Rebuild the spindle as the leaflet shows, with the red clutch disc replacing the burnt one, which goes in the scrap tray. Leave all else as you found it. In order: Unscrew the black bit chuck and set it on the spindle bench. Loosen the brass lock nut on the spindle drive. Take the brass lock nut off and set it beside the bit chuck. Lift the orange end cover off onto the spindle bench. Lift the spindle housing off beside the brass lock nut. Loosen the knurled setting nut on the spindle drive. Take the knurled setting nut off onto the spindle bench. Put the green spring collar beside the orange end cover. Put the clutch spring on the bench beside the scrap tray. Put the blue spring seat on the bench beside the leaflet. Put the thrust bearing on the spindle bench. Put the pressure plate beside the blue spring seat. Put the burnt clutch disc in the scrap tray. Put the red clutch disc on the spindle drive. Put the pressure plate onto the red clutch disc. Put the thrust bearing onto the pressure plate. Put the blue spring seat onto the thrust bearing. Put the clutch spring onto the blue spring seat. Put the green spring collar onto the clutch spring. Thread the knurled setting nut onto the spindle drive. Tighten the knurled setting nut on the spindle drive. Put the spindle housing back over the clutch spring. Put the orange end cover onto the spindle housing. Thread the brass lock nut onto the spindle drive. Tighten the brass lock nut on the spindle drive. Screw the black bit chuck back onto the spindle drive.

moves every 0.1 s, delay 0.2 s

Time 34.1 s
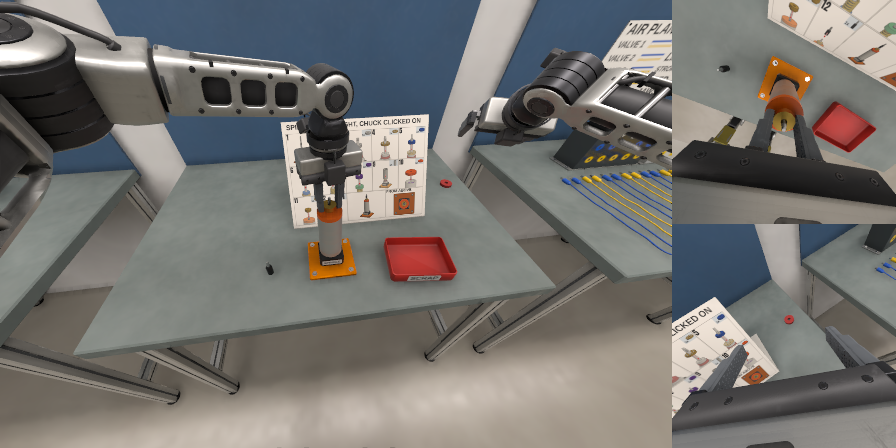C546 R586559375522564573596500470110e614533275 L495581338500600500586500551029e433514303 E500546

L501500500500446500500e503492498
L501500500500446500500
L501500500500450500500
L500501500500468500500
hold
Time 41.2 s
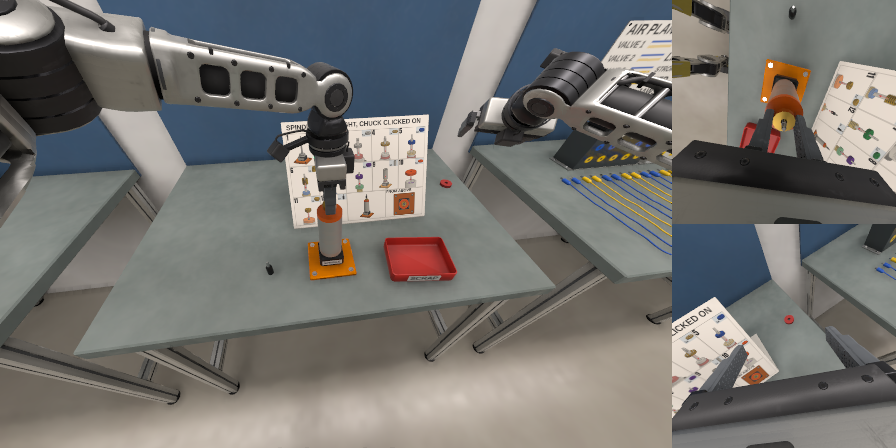C546 R586559375522564573596500470110e614533275 L495581338500600500484500599029e434511302 E500546

L500501500500522500514e500500500
L500500500500545500511
L500500500500554500500
L499500501500553500500e497507501
L499500501500553500500
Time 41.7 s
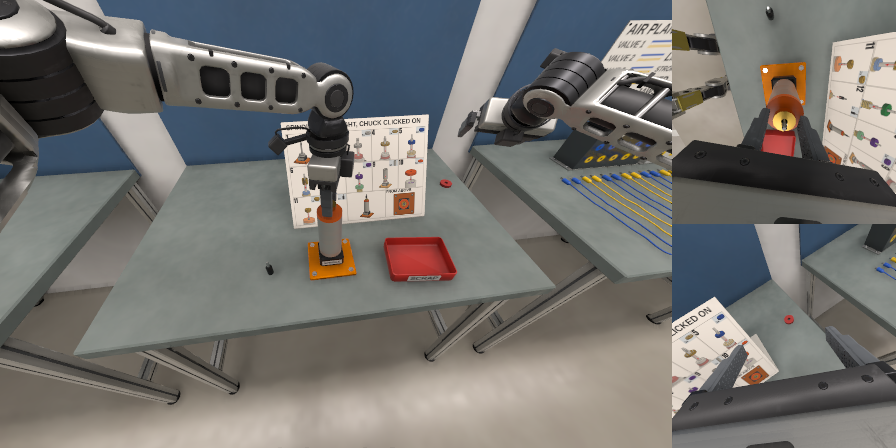C546 R586559375522564573596500470110e614533275 L495581338500600500536500593040e434512302 E500546

L500499500500554500500
L501500500500553500500e498505501
L500501500500553500500
L500500500500553500500
L500500500500553500500e499506501
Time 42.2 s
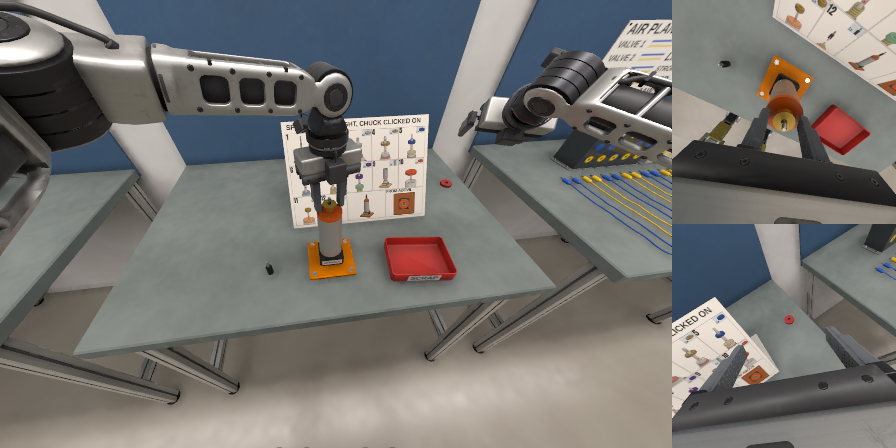C546 R586559375522564573596500470110e614533275 L495581338500600500598500521040e433516303 E500546

L500500500500554500500
L500500500500554500500e499502500
L500500500500553500500
L500499500500553500500
L500500500500553500500
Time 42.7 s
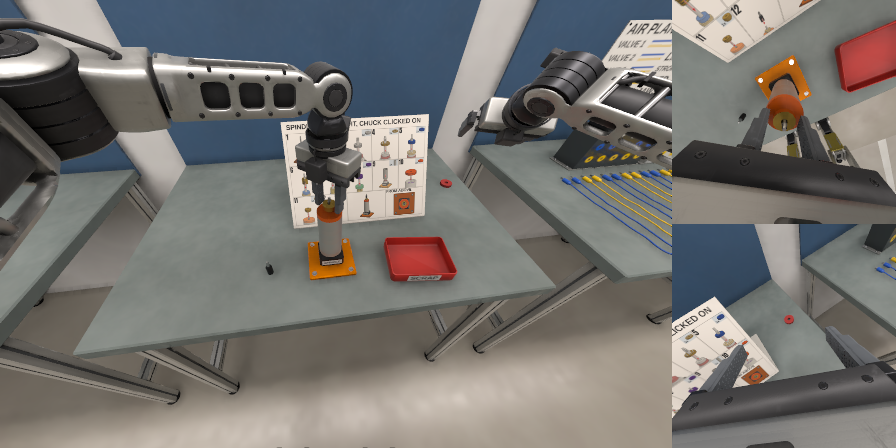C546 R586559375522564573596500470110e614533275 L495581338500600500570500429040e432518303 E500546

L500500500500553500500e501503501
L501500500500553500500
L500500500500554500500
L500501500500554500500e499503500
L500500500500553500500
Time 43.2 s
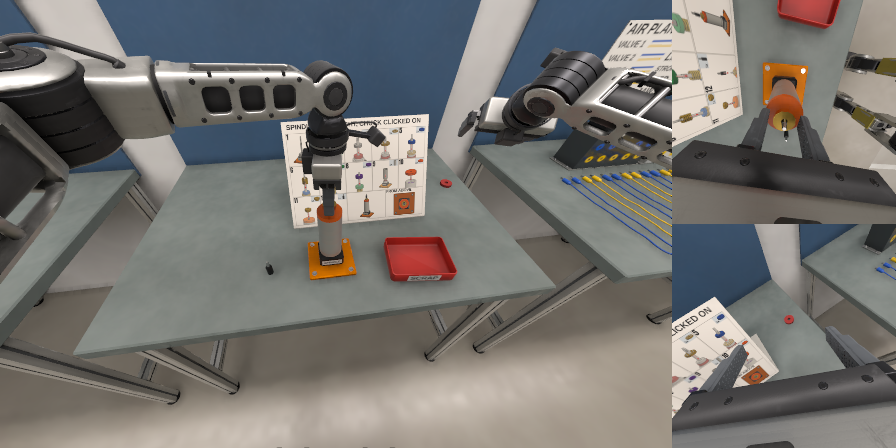C546 R586559375522564573596500470110e614533275 L495580338500600500478500402040e432521304 E500546

L500500500501553500500
L500500500501550500500e498503500
L500500500500531500500
L500500500500507500477
L500501500500479500500
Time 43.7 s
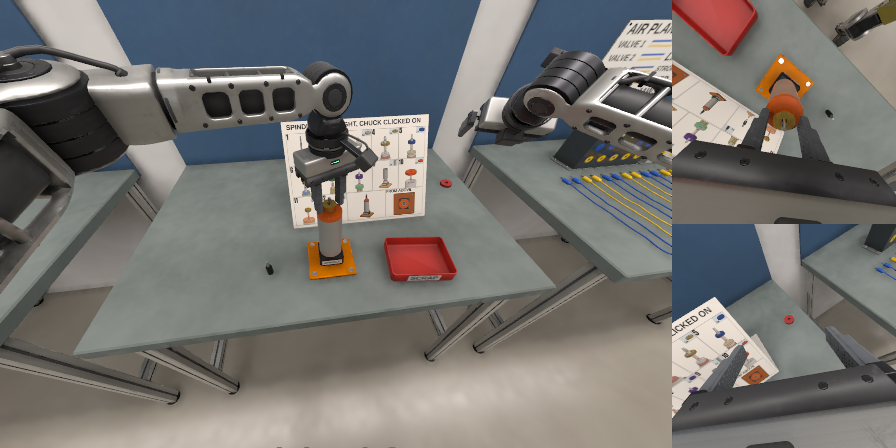C546 R586559375522564573596500470110e614533275 L495580338500600500412500453040e431522304 E500546

L500501500500457500500e502495500
L500501500500447500500
L500500500500445500500
L500500500500444500500
L500500500500444500500e500495499
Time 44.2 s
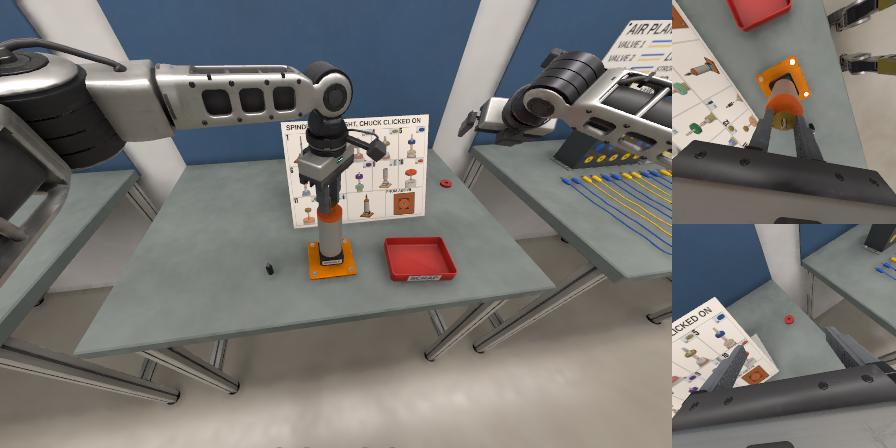C546 R586559375522564573596500470110e614533275 L495580338500600500465500406029e431521304 E500546

L500500500500445500500
L500501500500445500500e501494499
L500501500500445500500
L500501500500445500500
L500501500500445500500e501494499
